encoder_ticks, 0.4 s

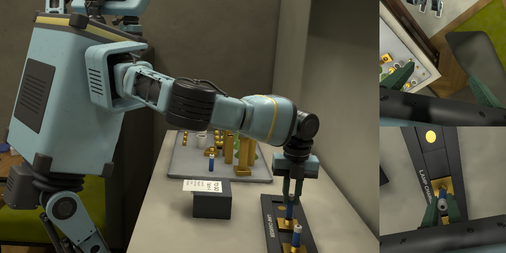R joints 114 102 -108 92 -92 78 -54, 290 -664 923, 0 0 -100, 70 -72 0, 17. L joints 3 139 37 119 138 -79 47, 353 249 1213, 0 0 -100, 0 100 0, 110. Torso joints 471. Base. Camera -516 -1195 1382, 62 73 -28, 77 -64 4
3348,3209,816,3094,1003,2932,1434,17,2086,3628,2468,3400,3614,1151,2579,110,471,0,0,2048

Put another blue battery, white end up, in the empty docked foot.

3344,3206,808,3090,1004,2920,1433,12,2086,3628,2468,3400,3614,1151,2579,110,471,0,0,2048
